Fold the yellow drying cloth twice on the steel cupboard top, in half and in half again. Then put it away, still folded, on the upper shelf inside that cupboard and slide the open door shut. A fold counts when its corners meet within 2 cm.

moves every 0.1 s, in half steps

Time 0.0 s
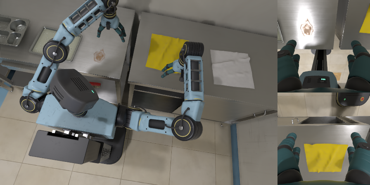C568 R566682346500600500401500515112t519434631i519566631m481566631r481434631e559644272 L480671395500600500599500485112t519566631i519434631m481434631r481566631e426648351

R498498498 L496500496
R500498498
R510502494504498502500
R528508489508494506500
R549518484514488509500e535552478
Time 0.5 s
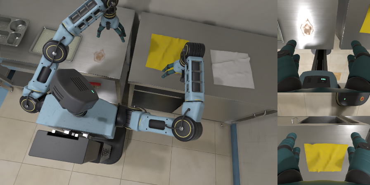C568 R568682346499600502401498514112t519434631i519566631m481566631r481434631e560645271 L480671395500600500599500485112t519566631i519434631m481434631r481566631e426648351

R567532483519480515500e551580476
R580552488523470517500e561604481
R578574502525458519500e568626497
R565594527525446517500e569642521
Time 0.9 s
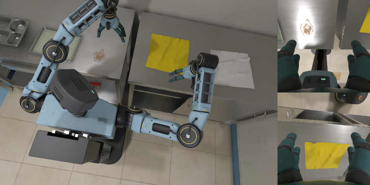C568 R579689344488599513401488500112t519434631i519566631m481566631r481434631e569660267 L480671395500600500599500485112t519566631i519434631m481434631r481566631e426648351

R543606558525432513500e567650555
R512608594524420505500e558642587
R480596625524408495500e542622620
R449572649521398483500e525592647 L496500498e504504500
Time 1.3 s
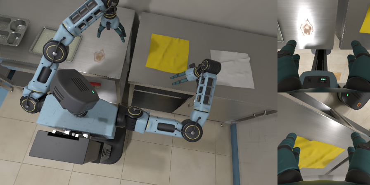C568 R584705355476595519410485460112t519434631i519566631m481566631r481434631e578682277 L480671395500600500599500485112t519566631i519434631m481434631r481566631e426648351

R425540662521394471500e508560664
R411506660518394459500e490522667 Le506504500
R405476651518402451500e475490653
R408454630516412447500e466466636
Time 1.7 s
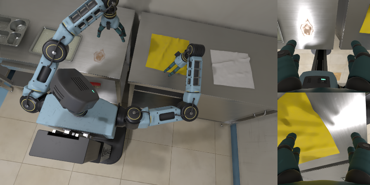C568 R573710380482597516444503417112t519434631i519566631m481566631r481434631e578689302 L480671395500600500599500485112t519566631i519434631m481434631r481566631e426648351

R419442606514426447500e461454616
R434442581510440451500e462452590
R453450556508458462500e469458564
R470466533505474474500
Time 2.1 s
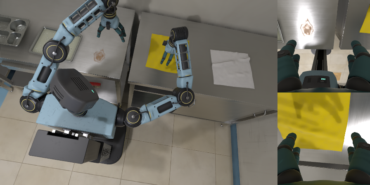C568 R562702395502598518480518404112t519434631i519566631m481566631r481434631e573682318 L480671395500600500599500485112t519566631i519434631m481434631r481566631e426648351

hold
R492492504
hold
hold
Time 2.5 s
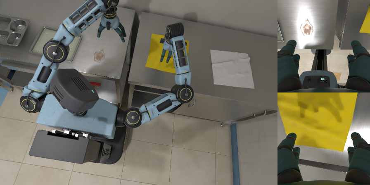C568 R561699397507598519486520403112t519434631i519566631m481566631r481434631e571680320 L480671395500600500599500485112t519566631i519434631m481434631r481566631e426648351

hold
hold
hold
R496496496
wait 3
R494520504492500502500
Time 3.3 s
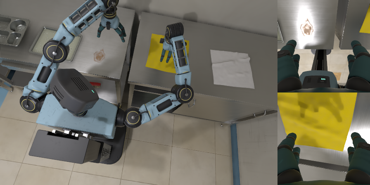C568 R560699397507598519486520403112t519434631i519566631m481566631r481434631e571680320 L480671395500600500599500485112t519566631i519434631m481434631r481566631e426648351

R493544514484500507500
R491570522474498509500
R491586526470498509500
R493592522474500507500 L496500498
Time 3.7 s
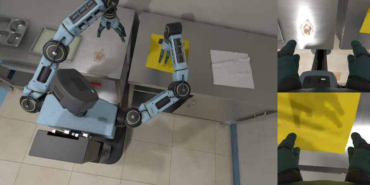C568 R559710400502600506486506401112t519434631i519566631m481566631r481434631e569682325 L480671395500600500599500485112t519566631i519434631m481434631r481566631e426648351

R495590514482500505500
R496576506
R496558500
R496536498
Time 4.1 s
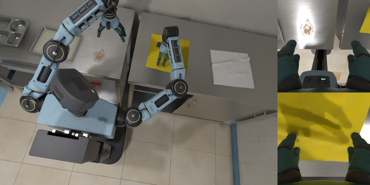C568 R559722402500600500486500401112t519434631i519566631m481566631r481434631e567686328 L480671395500600500599500485112t519566631i519434631m481434631r481566631e426648351

R498518498500500500500
hold
hold
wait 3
R496500498
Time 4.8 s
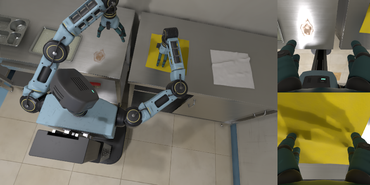C568 R559723402500600500486500401112t519434631i519566631m481566631r481434631e567687328 L480671395500600500599500485112t519566631i519434631m481434631r481566631e426648351

R496504498
R498508498
R498510498
R498512498
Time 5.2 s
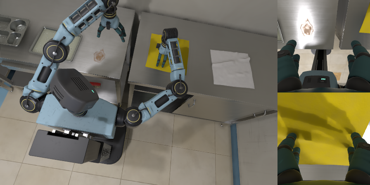C568 R559725402500600500486500401112t519434631i519566631m481566631r481434631e568687327 L480671395500600500599500485112t519566631i519434631m481434631r481566631e426648351

R498512498
R498512498
R498512498
R498498498
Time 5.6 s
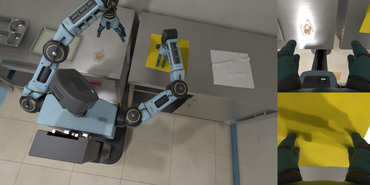C568 R559726402500600501486501401112t519434631i519566631m481566631r481434631e568688327 L480671395500600500599500485112t519566631i519434631m481434631r481566631e426648351

hold
hold
hold
hold
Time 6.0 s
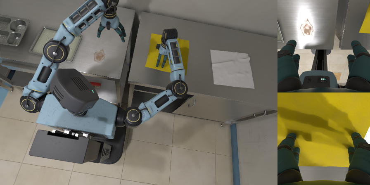C568 R559726402500600500486500401112t519434631i519566631m481567631r481434631e568688327 L480671395500600500599500485112t519566631i519434631m481434631r481566631e426648351

hold
hold
R492500490 L498506496500508496500t500490500i500510500m500510500r500490500
R483502481 L502512496500516490500t500488500i500512500m500512500r500488500
R470502465 L504520498499526486500t500489500i500511500m500511500r500489500
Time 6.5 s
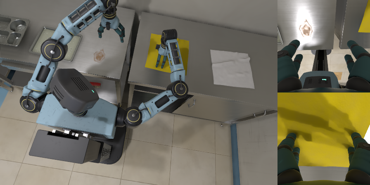C568 R558726400500600501486501401112t519434631i519566631m481566631r481433631e568688326 L481672395502600500598498481097t519556631i519443631m481443631r481557631e424648352

R460502456 L508524498499534480500t500489500i500511500m500511500r500489500
R454502448 L510530498501542476500t500489500i500511500m500511500r500489500
R451502444 L512532497501546474500t500489500i500511500m500511500r500489500
R449502440 L514536497503550472500t500489500i500511500m500511500r500489500
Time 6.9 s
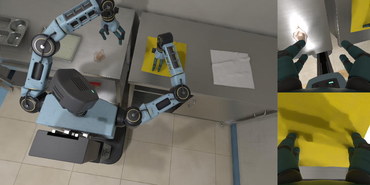C568 R551726393500600501486501401112t519434631i519566631m481567631r481433631e571689322 L483677395514599498591487460072t519543631i519455631m481455631r481545631e416647355

R447502440 L514536497505552470500t500489500i500511500m500511500r500489500
R447502440 L514536497509550470500t500490500i500511500m500511500r500489500
R447500440r500501500 L514536499509550470500t500495500i500509500m500509500r500491500
R451494444m500499500 L512534497511546471500t500496500i500505500m500505500r500495500
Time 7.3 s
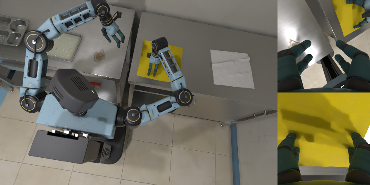C568 R543726384500600501486501401112t519434631i519566631m481567631r481434631e574689316 L486683395528596496573476436050t519533631i519466632m481466632r481534632e406649360

R458484452 L512532497511542473500t500497499i500503499m500503499r500497499
R470464467i500499500 L510528498509536478500t500493498i500508498m500508498r500492498
R483450481 L508522498509530480500t500499500i500501500m500501500r500499500
R492456490 L504514498t500502500
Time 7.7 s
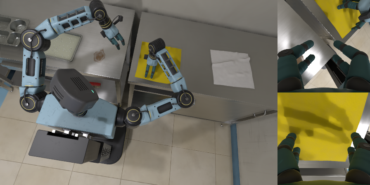C568 R539721379500600501486501401112t519434631i519565631m481566631r481435631e575688314 L488687395539592494556472422042t519529631i519471631m481471631r481529631e400653364

Lt500503501
Ri500501500 Lr500501500
hold
L498500498
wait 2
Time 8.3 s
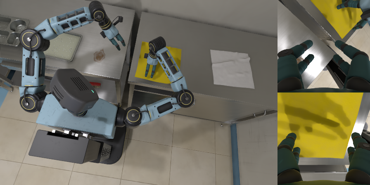C568 R539719379500600500486500401112t519434631i519566631m481566631r481435631e574687315 L488688395540591494554471421046t519531631i519469631m481469631r481531631e399654365

hold
L496498496
L494498496
hold
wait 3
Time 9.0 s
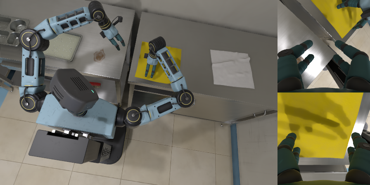C568 R539719379500600500486500401112t519434631i519566631m481566631r481435631e574687315 L488688395540591494554471421046t519531631i519469631m481469631r481531631e398654365

R514486503t500512500i500488500m500488500r500512500 L526510501506516490500e516510505
R528472507 L556522503511530479500
R547460510t500511500i500489500m500488500r500512500 L584534504519544471500
R559458513t500511500i500489500m500489500r500511500 L598540505524550465500
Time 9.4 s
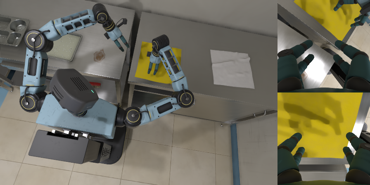C568 R544715380500600500486500401092t519447631i519554631m481553631r481447631e574687315 L497691396548588492538472412046t519531631i519469631m481469631r481531631e402656366

R573460517500502500500t500511500i500489500m500488500r500511500 L602544505528552463500
R587466520t500511500i500489500m500488500r500511500 L602546507528550463500
R601476521t500511500i500489500m500489500r500511500 L592546506528546465500
R609484525500502498500t500511500i500489500m500489500r500511500 L584548506526540467500
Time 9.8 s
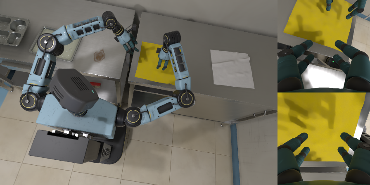C568 R558710384499600500485500401065t519461631i519542631m481540631r481459631e574685315 L513698397561579490508481402046t519531631i519469631m481469631r481531631e410666369

R615492525500504498500t500510500i500489500m500490500r500511500 L578546504527536469500
R613494525t500505500i500495500m500495500r500505500 L572544505527532471500
R607496523t500503500i500495500m500496500r500505500 L566540503525528473500
R593496520t500503499i500497499m500497499r500503499 L556536501521524477500
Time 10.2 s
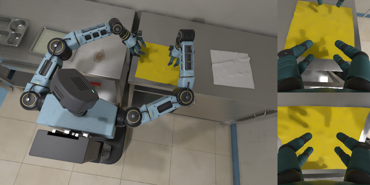C568 R575709388498600499484499401050t519468631i519534631m481533631r481467631e573684317 L525705398570570488489494401046t519531631i519469631m481469631r481531631e417675369

R563498513t500506499i500491499m500491499r500509499 L538524500515516483500
R534498506502502496500t500501500i500498500m500499500r500501500
Rt500499500 L506504500
Rt500497500
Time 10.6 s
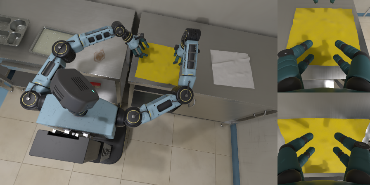C568 R582709389499600500483500401044t519470631i519530631m481530631r481470631e572683319 L529707398573567487483500401046t519531631i519469631m481469631r481531631e421679369

L498500498
hold
R498498498500500500500
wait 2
R498518496 L498516498
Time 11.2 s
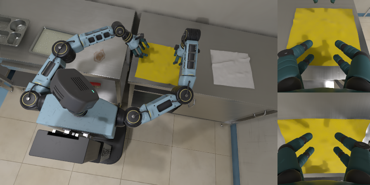C568 R582709389500600500483500401046t519469631i519531631m481531631r481469631e572683319 L529707398573567488483500401046t519531631i519469631m481469631r481531631e421679369

R500538496 L500534498
R502558496 L500552498
R504564498 L500558498
R504562498 L500558498
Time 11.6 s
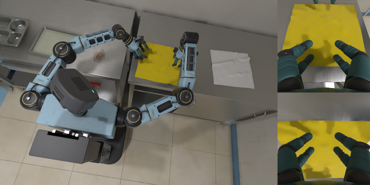C568 R582717389500600500483500401046t519469631i519531631m481531631r481469631e573686317 L529714398573567488483500401046t519531631i519469631m481469631r481531631e421682369

R502556498 L498554496
R500544496e504508490 L498544496
R498534496 L498534496
L498520498
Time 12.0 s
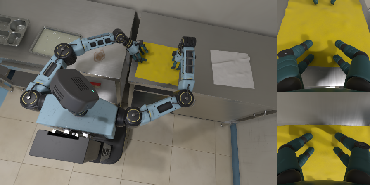C568 R583725389500600500483500401046t519469631i519531631m481531631r481469631e574688315 L529721398573567488483500401046t519531631i519469631m481469631r481531631e420686370

L498510498
R498502498
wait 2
L498502500
R498504500t500500501 L498504502
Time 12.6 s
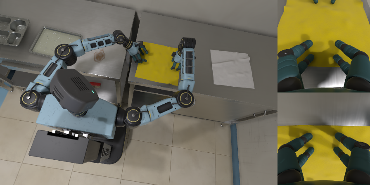C568 R583726389500600500483500401046t519469631i519531631m481531631r481469631e575688315 L529723398573567488483500401046t519531631i519469631m481469631r481531631e420687370

hold
hold
Lm500499500
L500504500
hold
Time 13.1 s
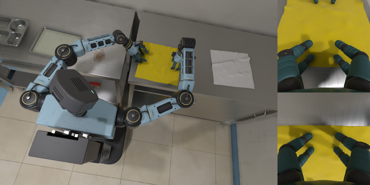C568 R583726389500600501483501401046t519469631i519531631m481531631r481469631e574688315 L529723398573567488483500401046t519531631i519469631m481470631r481532631e421687370

hold
R498504498 Lm500498500
R498504498500500500500
Lr500498500
Lm500497500
Rt500500499i500500499 L498504498
hold
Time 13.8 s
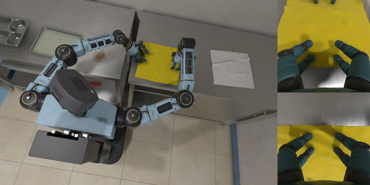C568 R583726389500600501483501401046t519469631i519531631m481531631r481469631e575688314 L529723398573567487483500401046t519531631i519469631m481469631r481532631e421687369

hold
hold
Rt500504501i500496501m500495500r500505500 Lt500495500i500505500m500503501r500495501
Lm500504501
Rt500505500i500496501r500505500 Lt500495500i500506500r500495500
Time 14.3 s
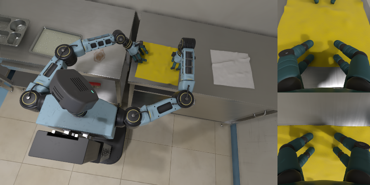C568 R583726389500600501483501401041t519471631i519529631m481529631r481471631e575688314 L529723398573567487483500401040t519528631i519472631m481470631r481531632e421687370

Rt500505500i500495500m500495500r500505500 Lt500495500i500506500m500505500r500494500
Rt500505500i500495500m500495500r500505500 Lt500495500i500506500m500506500r500494500
Rt500505500i500495500m500495500r500505500 Lt500495500i500506500r500494500
Rt500505500i500495500m500495500r500505500 Lt500495500i500506500m500506500r500494500
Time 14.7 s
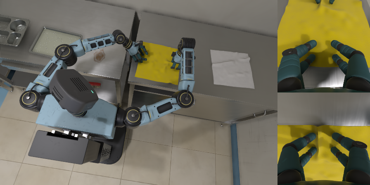C568 R583726389500600501483501401031t519477631i519524631m481524631r481476631e575688314 L529723398573567488483500401028t519522631i519478631m481473632r481528632e421687370

Rt500505500i500495500m500495500r500505500 Lt500495500i500506500m500506500r500493500
Rt500505500i500495500m500495500r500505500 Lt500495500i500506500m500506500r500493500
Rt500505500i500495500m500495500r500505500 Lt500495500i500506500m500507499r500493499
Rt500505500i500496500m500495500r500505500 Lt500495500i500506500m500507499r500492499
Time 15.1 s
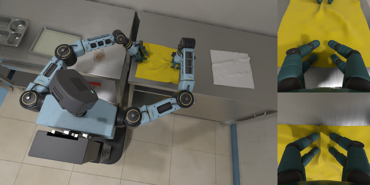C568 R583726389500600501483501401020t519483631i519519631m481518631r481482631e575688314 L529723398573567488483500401015t519516631i519485631m481478632r481525632e421687370

Rt500504500i500496500m500496500r500505500 Lt500495500i500506500m500507500r500492499
Rt500504500i500496500m500496500r500505500 Lt500495500i500506500m500506500
Rt500504500i500496500m500496500r500505500 Lt500495500i500506500m500505500r500493500
Rt500504500i500496500m500496500r500504500 Lt500495500i500506500m500506500r500494500
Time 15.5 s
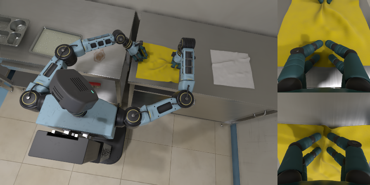C568 R583726389500600501483501401010t519488631i519514631m481513631r481487631e575688314 L529723398573567488484500401002t519510631i519492631m481484632r481518631e421687370

Rt500504500i500496500m500496500r500504500 Lt500495500i500506500m500506500r500494500
Rt500504500i500496500m500496500r500504500 Lt500494500i500506500m500506500r500493500
Rt500504500i500496500m500496500r500504500 Lt500494499i500506499m500506499r500493499
Rt500505500i500501500m500495500r500505500 Lt500493499m500506499r500493499
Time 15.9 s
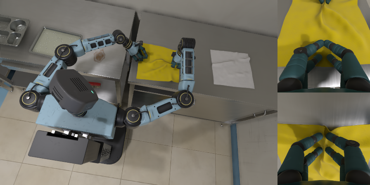C568 R583725389500600501483501401005t519491631i519512631m481510631r481490631e575688314 L529723398573567487483500401000t519506632i519494633m481490632r481515632e421687370

Rt500500499m500501500r500505500 Lm500506500r500493499
Rt500499500r500506500 Lm500505500r500493499
Rt500502500i500498500m500497499r500503499 Lm500505500r500493499
Rt500510496i500487495m500485494r500512493 Lm500506500r500493500
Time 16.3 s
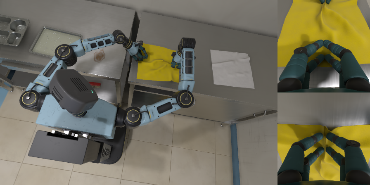C568 R583725389500600501483501401005t519492631i519513631m481512631r481493632e575688314 L529723398573567487483500401000t519505633i519493634m481495631r481510632e421687370

Rt500517492i500477489m500474487r500522487 Lr500494500
Rt500519489i500472484m500469481r500529481 Lr500493499
Lr500491499
Lt500493497i500510496m500507497r500493497
Lt500487494i500519491m500516492r500484492
Lt500480489i500529482m500527483r500474484
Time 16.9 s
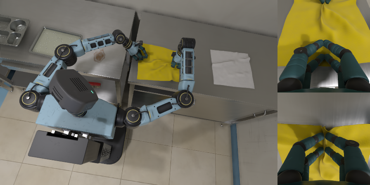C568 R583725389500600501483501401000t519494631i519510630m481509631r481493631e575688314 L529723398573567488484500401000t519504633i519493634m481496633r481508633e421687370

Lt500476485i500535476m500532477r500468478
L500506498i500535476
L500506498500502500500i500535476r500469479
hold
hold
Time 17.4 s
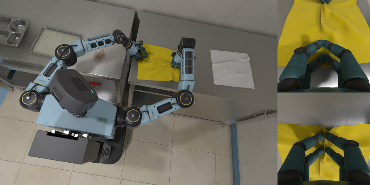C568 R583725389500600501483501401000t519494631i519510630m481509631r481493631e575688314 L529723398573567488483500401000t519503632i519494633m481497632r481507632e421687369

hold
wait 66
L500498498t500479487i500533477m500530479r500471480
L500488498t500494495i500517489m500513491r500486491
L500482498t500517500i500489498m500485499r500512499
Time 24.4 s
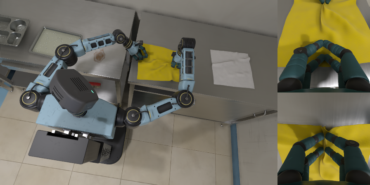C568 R583726389500600501483501401000t519494631i519510630m481509631r481493631e575688314 L529722398573567487483500401000t519505632i519494632m481497632r481508631e421687369

L500478496t500528500i500475499m500475500r500525500
L498484494t500525500i500475500m500470500r500527500
L498490494502498502500t500518499i500478499m500477500
L498496492502498504500
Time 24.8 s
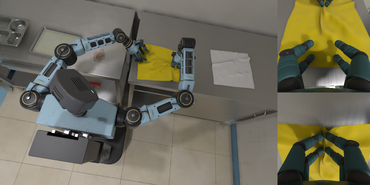C568 R583725389500600501483501401000t519494631i519510630m481509631r481493631e575688314 L529720398573567488483500401047t519532631i519469631m481468632r481533631e421685369

L500498490502498508500
L499500488502498508500e510480496
L499500488502498510500i500499500
L499498488502498508500
